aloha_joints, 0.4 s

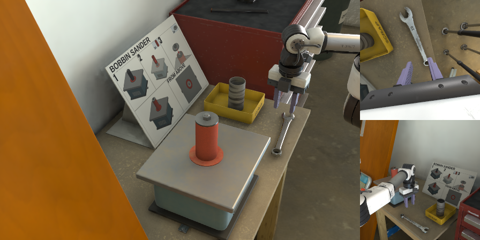R joints 111 87 -87 138 -89 94 -60, 481 -217 134, 0 0 -100, -100 6 0, 39. Torso joints 606. Base. Camera 250 823 877, 40 -69 -61, -88 -48 -3
[1.936, 1.515, -1.513, 2.406, -1.561, 1.648, -1.041, 0.36, 0.606, 0.000, 0.000, 0.000]

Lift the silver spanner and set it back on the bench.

[1.967, 1.439, -1.757, 2.365, -1.797, 1.535, -1.256, 0.36, 0.606, 0.000, 0.000, 0.000]
